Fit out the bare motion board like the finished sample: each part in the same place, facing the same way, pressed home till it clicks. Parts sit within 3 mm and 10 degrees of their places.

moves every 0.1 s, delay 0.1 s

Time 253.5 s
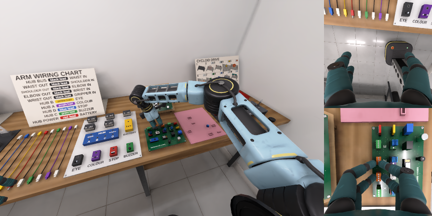C540 R495617352535593510526500404002t519490629i519508628m481513631r481489631e545549319 L390580262500600499594500534112t519566631i519434631m481434631r481566631e375555194

Rt500527482i500463470m500457467r500542466
Rt500522485i500469474m500459469r500540468
Rt500516491i500477483m500466478r500534477
Rt500510495i500485490m500473485r500526484
Rt500503498i500494496m500482491r500518491
Rt500497501i500503501m500491496r500509496
Rt500494503i500507503m500496499r500504499
hold
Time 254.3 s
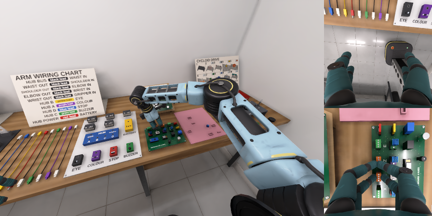C540 R495617352535593510526500404000t519490628i519506627m481513631r481490631e545549319 L390580262500600499594500534112t519566631i519434631m481434631r481566631e375555194

Rt500502500i500498500m500489496r500511496
Rt500516492i500479488m500472485r500528484
Rt500527483i500465473m500459470r500540469
Rt500524483i500467472m500458467r500542466
Rt500518488i500474480m500463474r500536473
Rt500512493i500482487m500470482r500530481
Rt500509495i500486490m500473485r500526484
Rt500501498i500496496m500482491r500517491
Rt500489503i500512503m500496498r500501498
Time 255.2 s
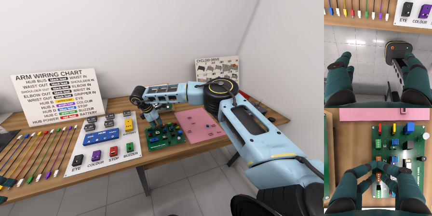C540 R495617352535593510526500404000t519493627i519504625m481512631r481490631e545549319 L390580262500600499594500534112t519566631i519434631m481434631r481566631e375555194

Rt500482504i500521505m500505500r500492500
Rm500506500r500492500
R501500500t500492502i500513504r500492501
Rt500499500i500504501r500496500
R501499499t500502500i500500501m500501500r500499500
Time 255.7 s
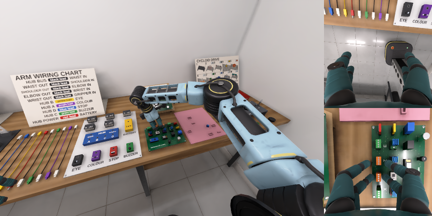C540 R495617352535593510526500404030t519476631i519523631m481518631r481482631e545549319 L390580262500600499594500534112t519566631i519434631m481434631r481566631e375555194

R502494498t500503500i500498500
R502482498500499500500t500503500i500497500
R508472499500496499500
R526471502501491498500t500502500i500498500
R545476504501486497500i500498500
